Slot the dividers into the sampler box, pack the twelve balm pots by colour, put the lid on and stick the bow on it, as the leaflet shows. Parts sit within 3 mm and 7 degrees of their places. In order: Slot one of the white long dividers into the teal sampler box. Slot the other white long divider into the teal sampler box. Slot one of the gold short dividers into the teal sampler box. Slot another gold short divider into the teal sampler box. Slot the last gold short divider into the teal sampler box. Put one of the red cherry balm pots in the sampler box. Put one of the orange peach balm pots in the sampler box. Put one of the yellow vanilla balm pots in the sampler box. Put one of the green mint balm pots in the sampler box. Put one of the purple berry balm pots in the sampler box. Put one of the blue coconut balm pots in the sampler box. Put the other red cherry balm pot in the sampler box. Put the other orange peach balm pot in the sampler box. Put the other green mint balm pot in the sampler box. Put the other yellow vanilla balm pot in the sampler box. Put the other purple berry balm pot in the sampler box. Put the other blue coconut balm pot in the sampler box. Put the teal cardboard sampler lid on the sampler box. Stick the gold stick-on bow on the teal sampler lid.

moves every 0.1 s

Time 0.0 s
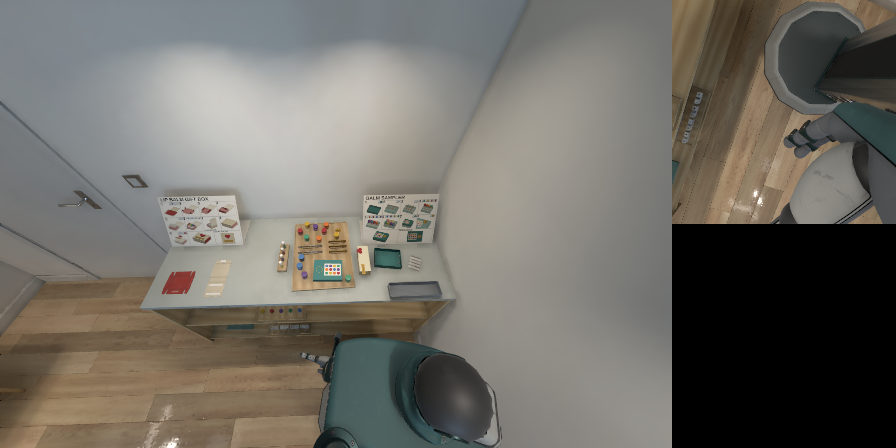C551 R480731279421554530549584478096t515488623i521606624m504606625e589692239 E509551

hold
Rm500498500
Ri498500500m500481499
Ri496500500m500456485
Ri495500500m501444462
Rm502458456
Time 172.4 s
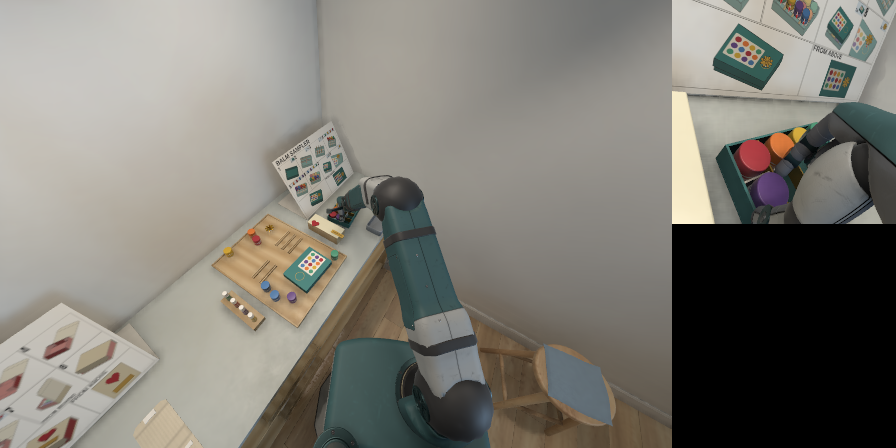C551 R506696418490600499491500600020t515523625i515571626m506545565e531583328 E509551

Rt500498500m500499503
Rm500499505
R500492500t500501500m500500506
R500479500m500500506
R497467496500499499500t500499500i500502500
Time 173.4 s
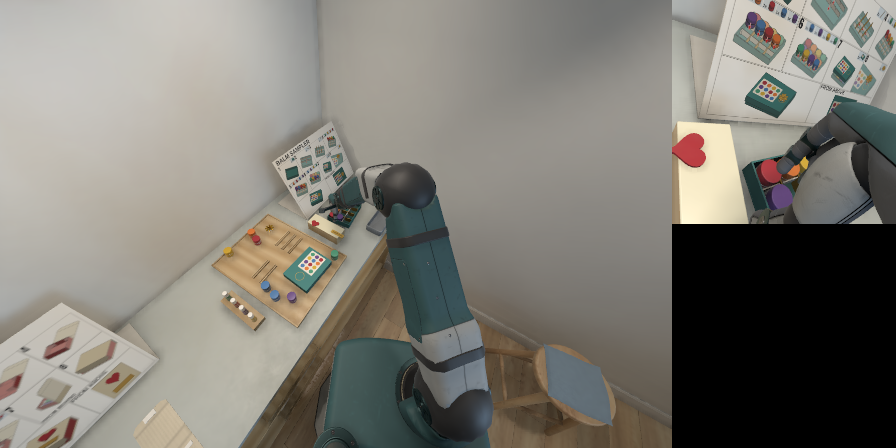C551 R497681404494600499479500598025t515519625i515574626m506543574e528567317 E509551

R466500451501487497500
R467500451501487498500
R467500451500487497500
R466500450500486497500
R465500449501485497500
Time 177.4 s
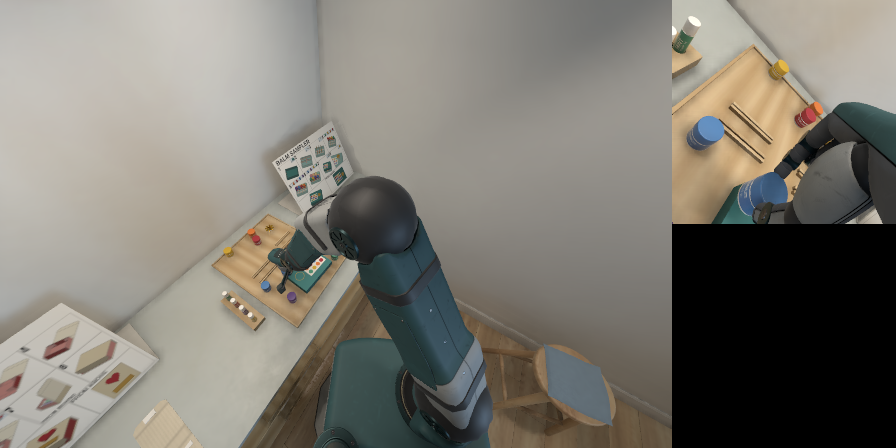C551 R457680344507599508422500563015t515525624i515568625m507544566e510552290 E509551

R532499550500512500500
R532499550500512500500
R533500549501511500500
R533500549501511500500
R532499549501510500500
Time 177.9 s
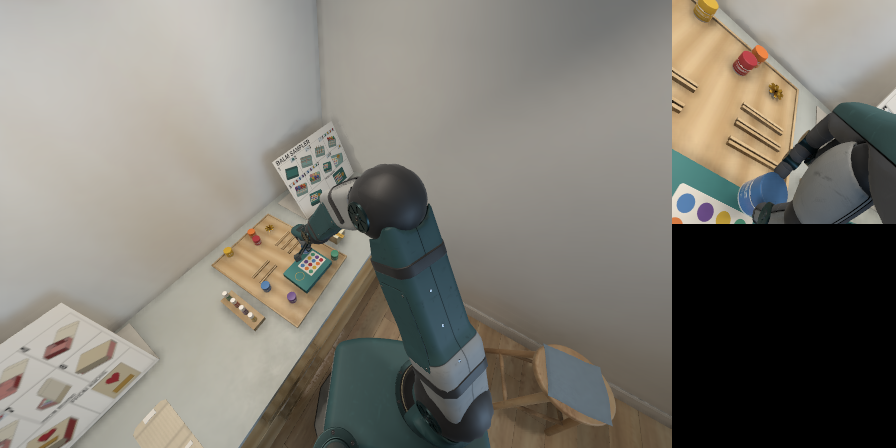C551 R473679369508599506437500577016t515525624i515568625m507545565e517555300 E509551

R532498548500510500500
R532498548500510500500
R532499548500509500500
R532500548501509500500
R532501548501508500500
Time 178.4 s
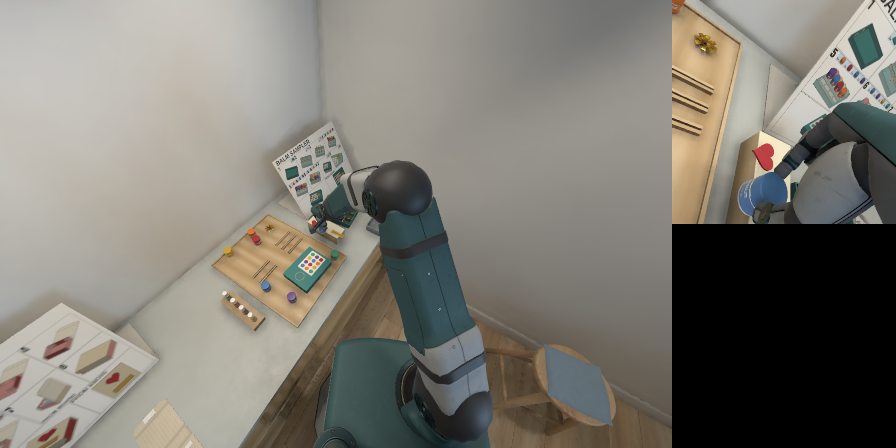C551 R488679393509599505451500587016t515525624i515568625m507545565e523561310 E509551

R532500547501508500500
R531499547500508500500
R531499547500508500500
R531500547501507500500
R530503546501506500500
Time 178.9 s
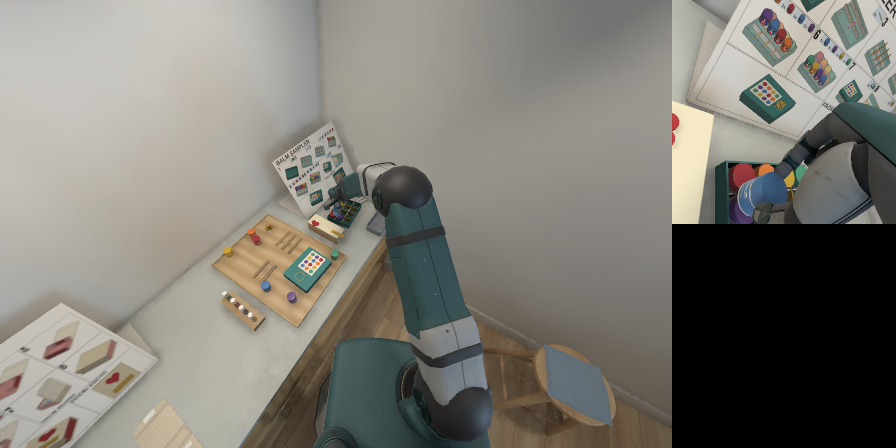C551 R503679416510599503463500593016t515525624i515568625m507545565e529571320 E509551

R527507542501506500500
R518514527
R508519510
R501515501
hold
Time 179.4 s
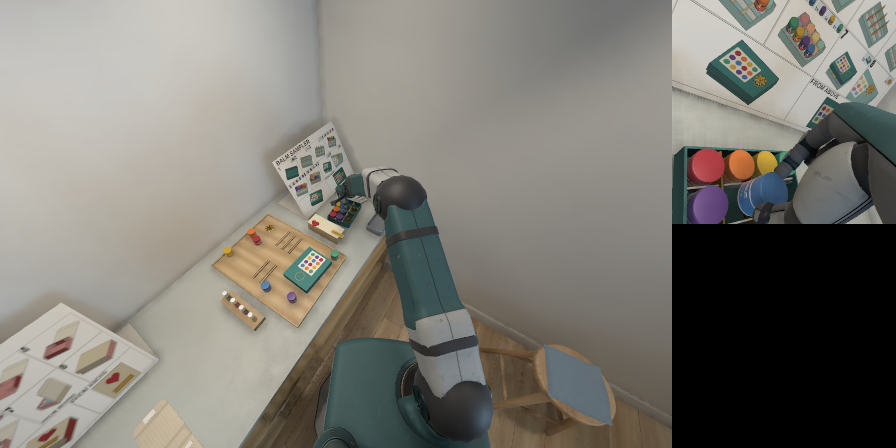C551 R510686426510599503467500594016t515525624i515568625m507545565e532582327 E509551

hold
hold
R499501499500499499500
R499503498
R499508499
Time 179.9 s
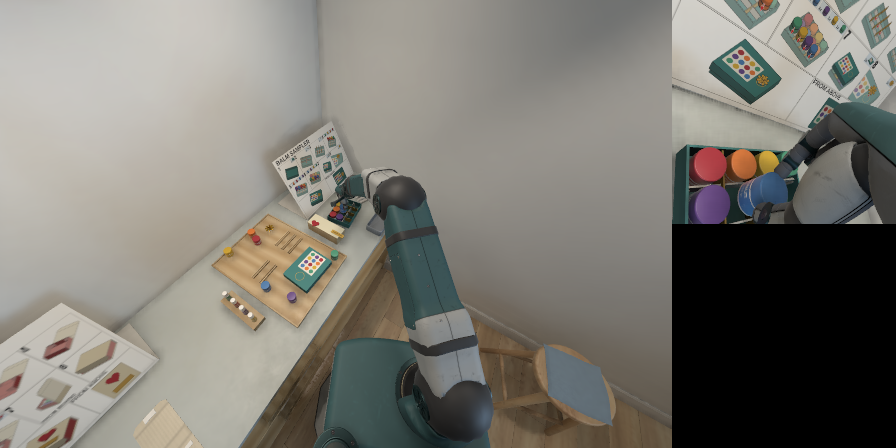C551 R509687425510599504466500594016t515525624i515568625m507545565e532582327 E509551

R500513499
R500515500
R500514500
R500514500501500500500
R500514500
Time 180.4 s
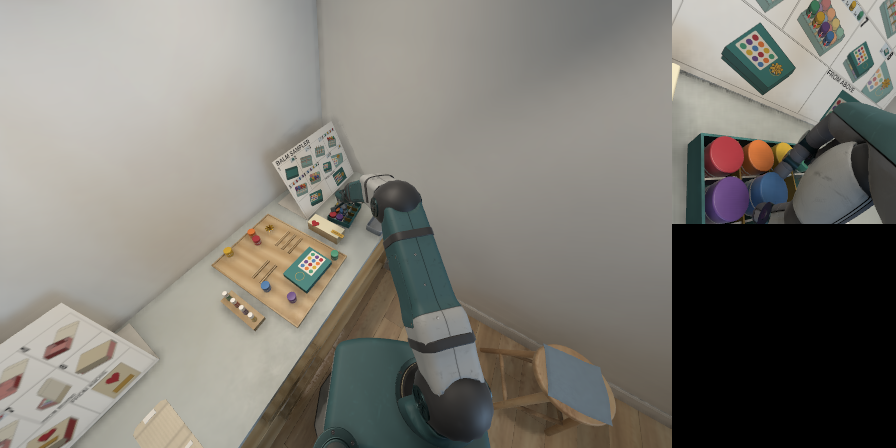C551 R509694425510599504466500594016t515525624i515568625m507545565e531587329 E509551

R500509500
hold
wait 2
R501500500
Rt501505499i500495499
R501500500t500502500i500498500
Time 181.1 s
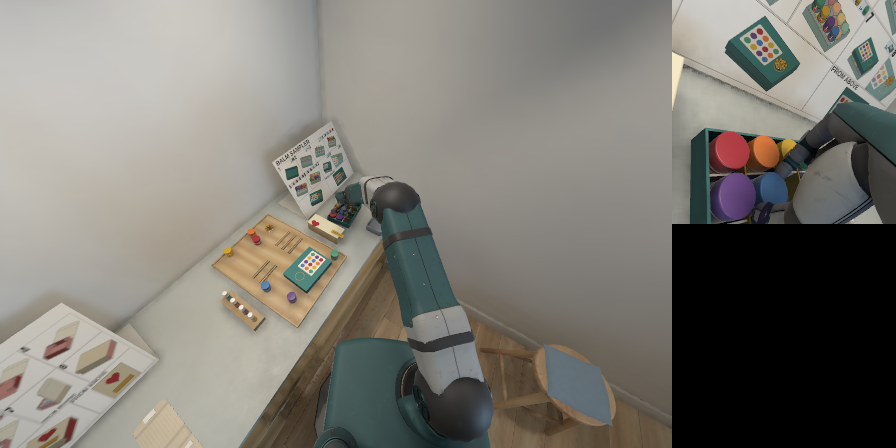C551 R509696425510599504466500594016t515525624i515568626m507545565e531588330 E509551

Rt500499500i500501500
Rt500497500i501503500
Rt500496500i500504500
Ri500503500
Rt500499500m500499503
Rm500499505
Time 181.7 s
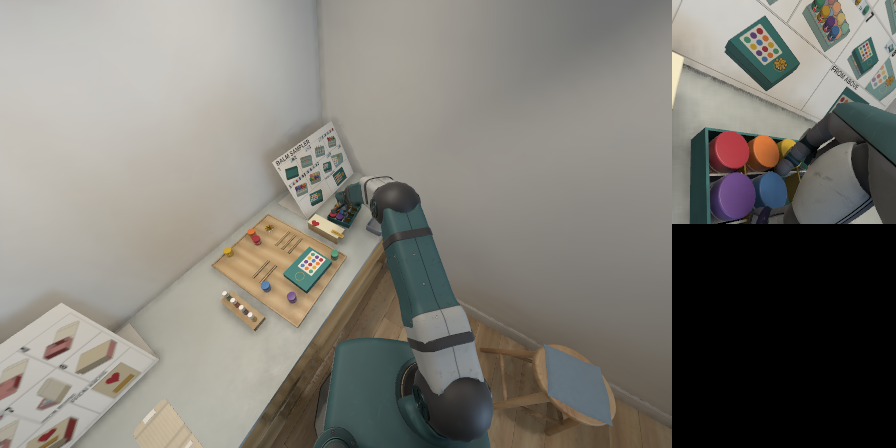C551 R510696425510599504466500594022t515521624i515572626m507544565e531588330 E509551

R500497500m500499507
R500485500m500500506
R498472499t500499500i500501500
R489464495500498500500m500500502
R477465490500495499500
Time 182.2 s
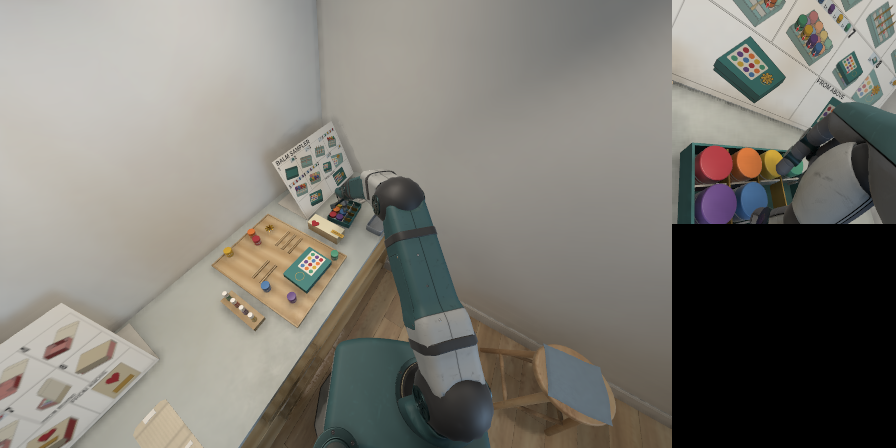C551 R508687425510599504465499594022t515521624i515573626m507544573e531582327 E509551

R462478484500493499500m500500501
R452492480499491500500
R446500477499490500500
R445500476500490500500
R446499476500490500500
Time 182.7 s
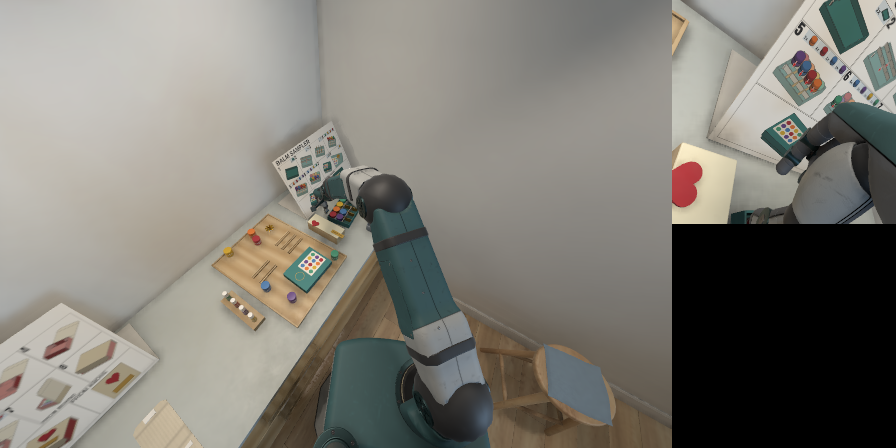C551 R485681415511599506451500587023t515521624i515573626m507543574e522577321 E509551

R446499476500490500500
R444500476500489500500
R443500476500489500500
R443500476500490500500
R443500476500490500500
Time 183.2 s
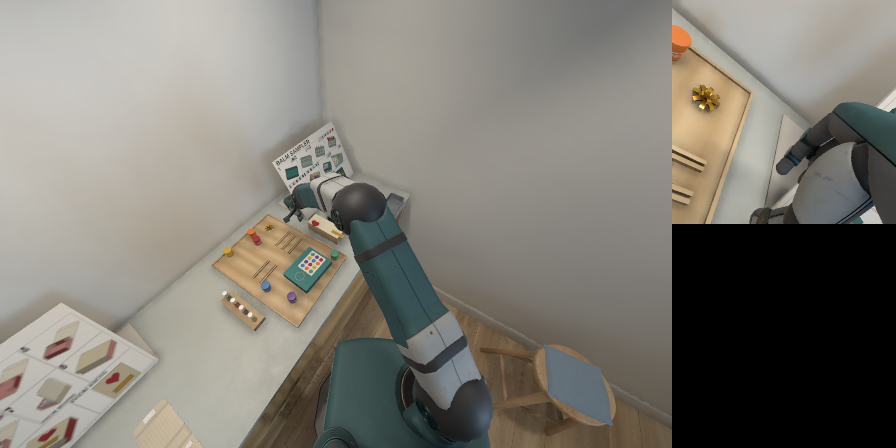C551 R457681404510599508436500577023t515521624i515573626m507543574e510578317 E509551

R443501475500490500500
R443500475501490500500
R444500475501490500500
R446501475500491500500
R448504477500492500500
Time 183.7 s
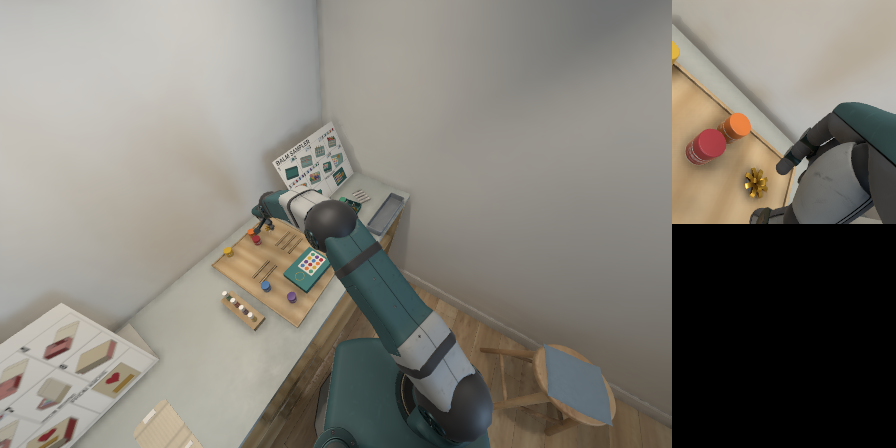C551 R428681392509599510423501564023t515521624i515573626m507543574e497584312 E509551

R454508479501492500500
R471516486
R489521493
R499516498
hold
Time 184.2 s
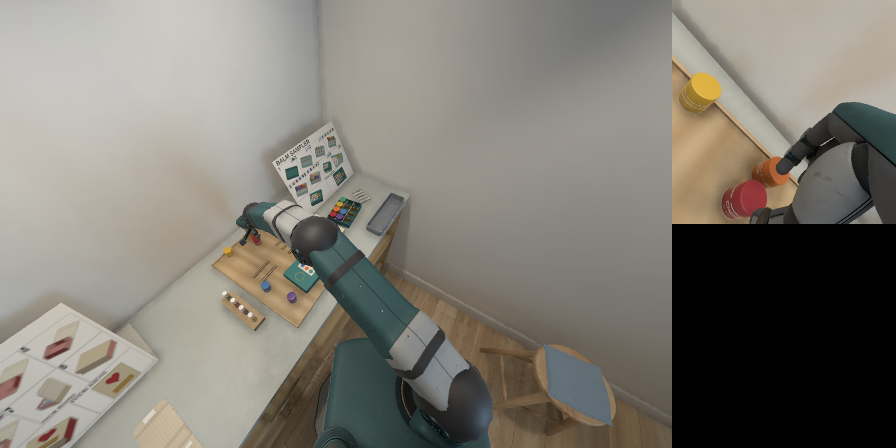C551 R416688386508599511419500558023t515521624i515573626m507543574e491593311 E509551

R500501499500500500500
R500500500
hold
hold
R500506500
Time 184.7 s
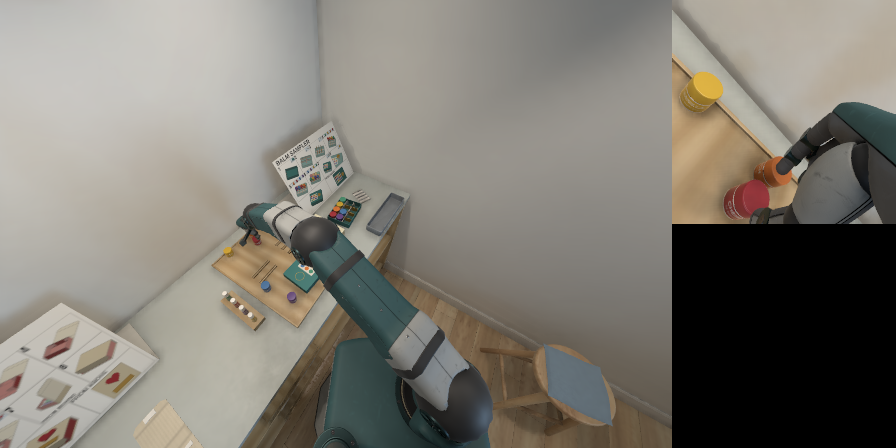C551 R416689386508599511419500558023t515521624i515573626m507543574e491593311 E509551

R501512500
R501515500
R501513500t500505500i500494500
R500509500
R500504500t500505500i500494500
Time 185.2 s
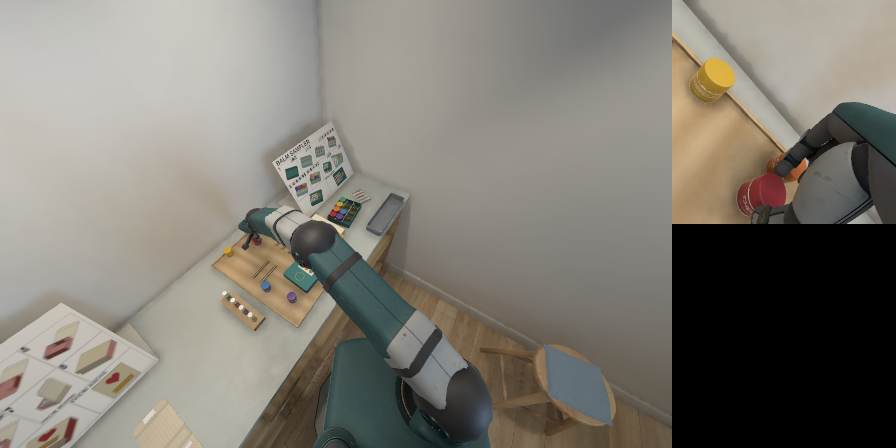C551 R416695386508599511419500558018t515524624i515569626m507543574e490597312 E509551

Rt500501500i500493500
Rt500503499i500495499
Rt501506499i501492498m500500497
Rt501508499i501494498
R500498500t501509498i501493498m500500497
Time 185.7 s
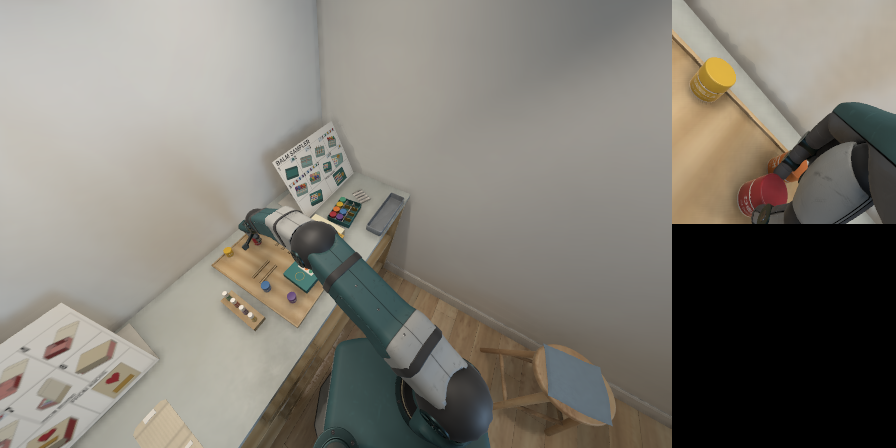C551 R416695386508599511419500558016t515524624i515566626m507544572e490598312 E509551

R501486500m500500497
R502471501m500500497
R511461505500502500500i501492498m500500497
R521463511500504500500
R535476518500506500500t500507499m500500497
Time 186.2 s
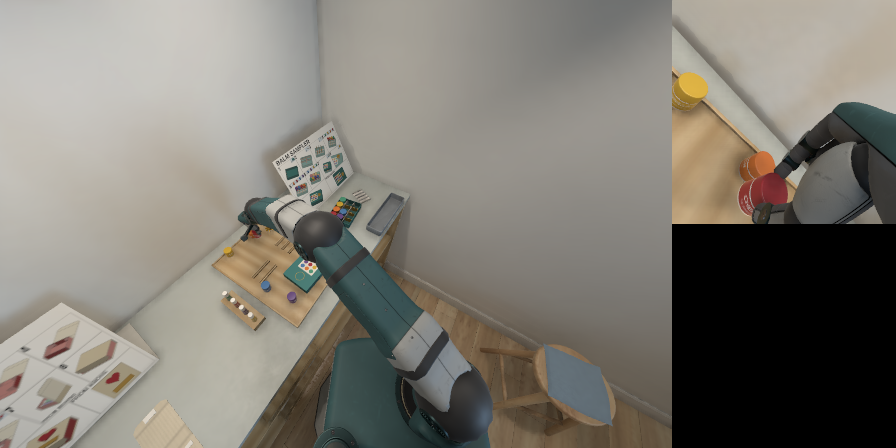C551 R420682388508599511420500560016t515525624i515567626m507544568e494587311 E509551

R545491523500508500500
R551498525500509500500
R551499525500509500500m500501498
R551499525500508500500
R552499525500509499500
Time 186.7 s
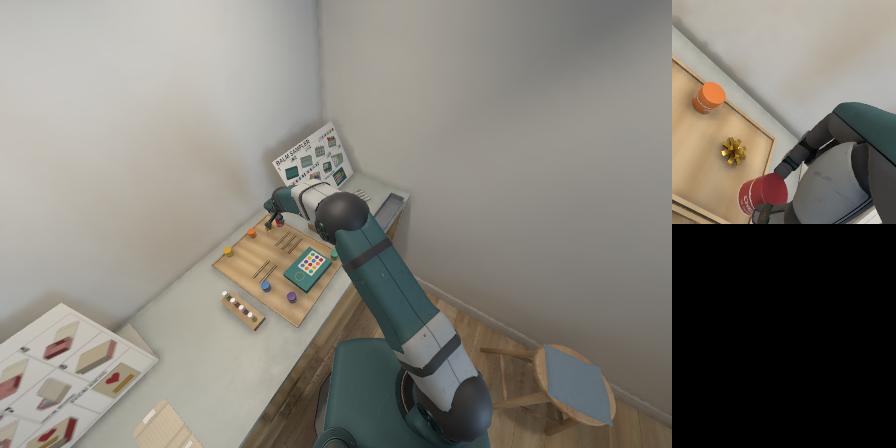C551 R442679399509599510429499570016t515524624i515567625m507544565e504580315 E509551

R552499525500509499500
R552499526500509500500
R552499526500509500500
R553500526500509500500
R553500527500509499500
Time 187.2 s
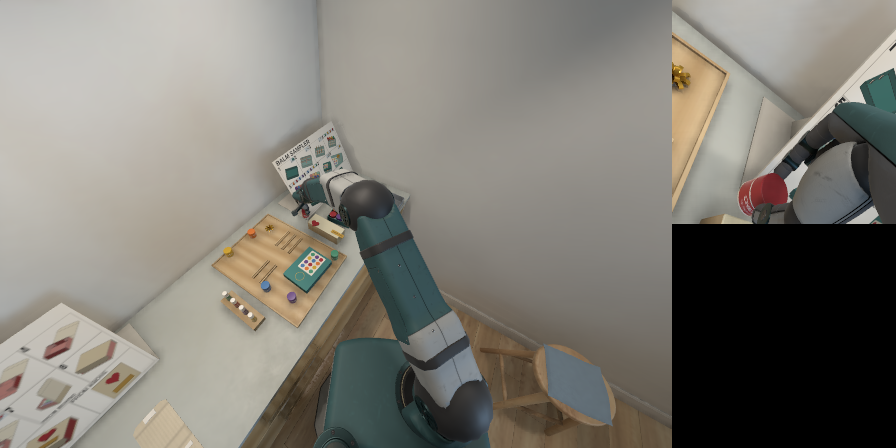C551 R468679411511599508441500581016t515524624i515567625m507545564e516578320 E509551

R553501527500509499500
R552501526500509500500
R552501526500509500500
R552500526500509500500
R551501525500509500500
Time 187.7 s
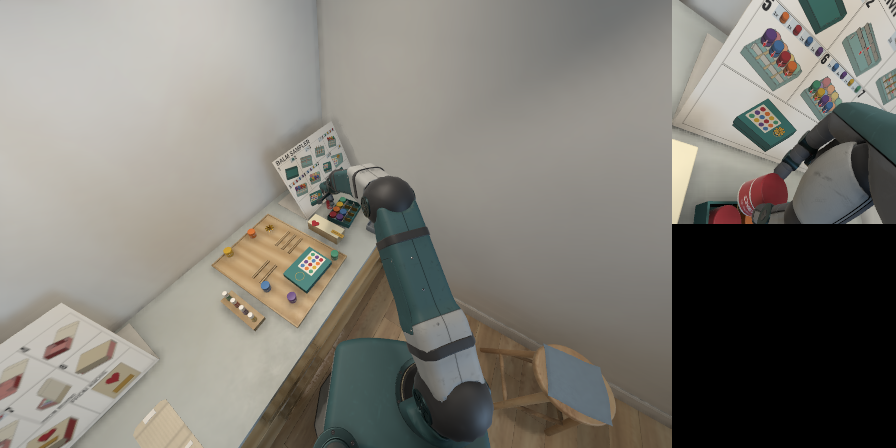C551 R496679425512599506456500590016t515524624i515567625m507545564e526581325 E509551

R549502524500508500500
R545505522501507500500
R530513514
R513519506500502500500
R502515501500500500500
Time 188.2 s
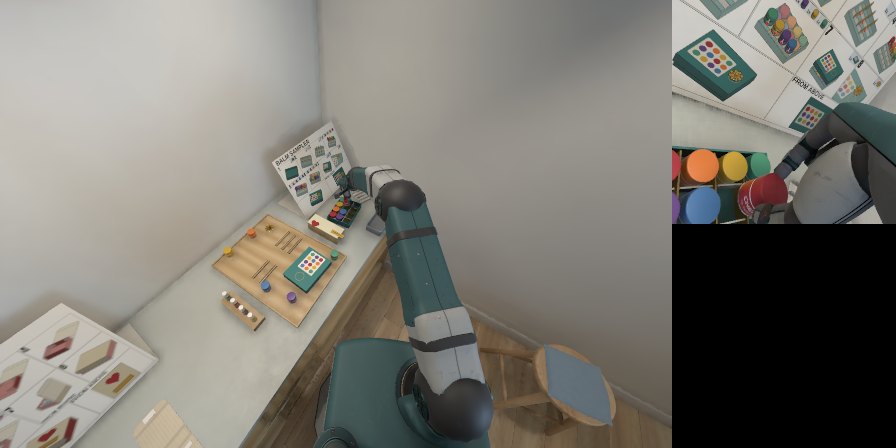C551 R513683433513599505465500594016t515524624i515567625m507545564e533587330 E509551

R500506500
hold
hold
R499502500500499499500
R498504499500498499500
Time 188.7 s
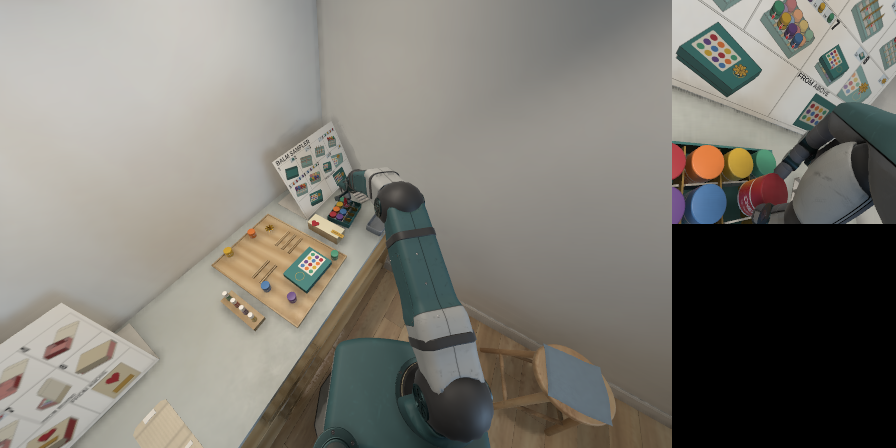C551 R514686434513599505465500594016t515524624i515567625m507545564e533588331 E509551

R499509499
R500512500
R500514500
R500514499
R499514499
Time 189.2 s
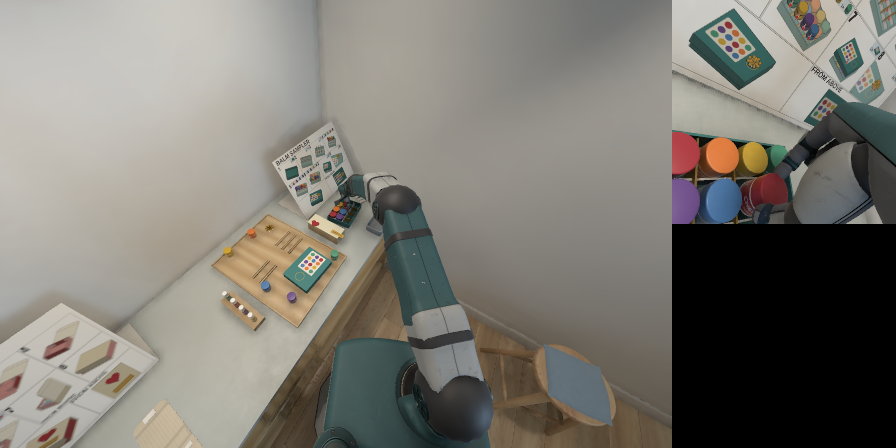C551 R513692433514599505464500593016t515524624i515567625m507545564e533592332 E509551

R500514500
R500510500
R500504500
hold
hold
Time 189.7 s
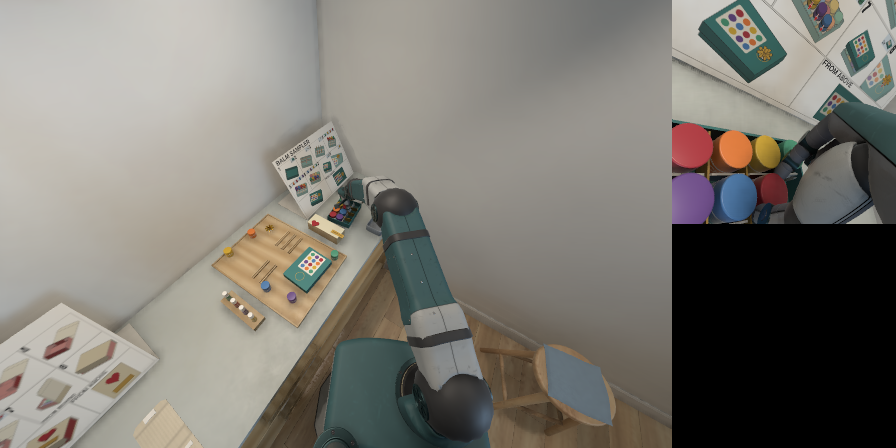C551 R513696433514599505464500593016t515524624i515567625m507545564e533595333 E509551

hold
R501500500
R501500501t500506499i500495499
R501500501t500502500i500498500
Rt500499500i500501500
Rt500497500i500503500
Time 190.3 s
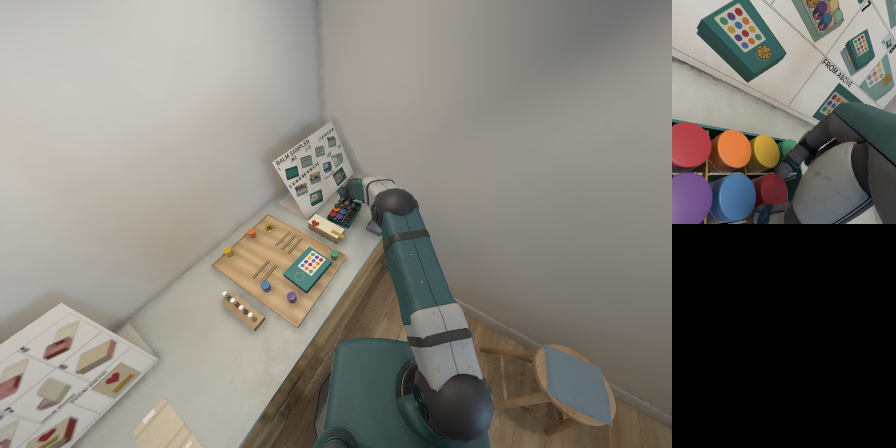C551 R513696434514599505464500593018t515523625i515568626m507545564e533595333 E509551

Rt500496500i500504500
hold
Rt500499500m500499503
Ri500501500m500499505
R500497500m500499507
